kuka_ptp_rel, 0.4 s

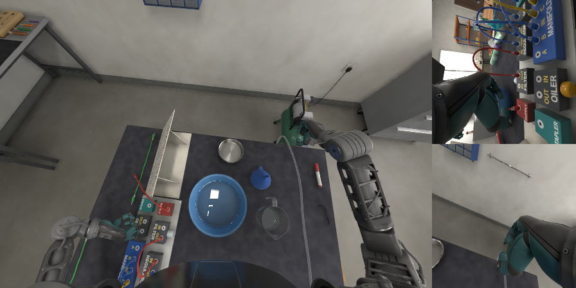R joints -7 45 6 127 34 -78 39, 469 -348 290, 4 16 -99, 97 -24 0, 12, tips 17 28 107, 17 66 107, 7 44 74, -10 41 66. L joints -57 23 34 119 -86 96 9, 134 343 146, 48 -49 -72, 71 70 0, 11, tips 17 -28 107, 17 -66 108, 7 -44 74, -10 -40 66. Torso joints 468. Base. Head 0 69. Camera 216 0 856, 36 0 -93, 0 -100 0

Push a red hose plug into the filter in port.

R: PTP_REL {A1 -0.12, A2 0.04, A3 0.13, A4 0.06, A5 0.07, A6 -0.01, A7 -0.03}
R: GRIP(11.6)
L: PTP_REL {A1 7.42, A2 19.14, A3 -4.08, A4 -3.80, A5 -3.36, A6 8.39, A7 5.40}
L: GRIP(11.7)
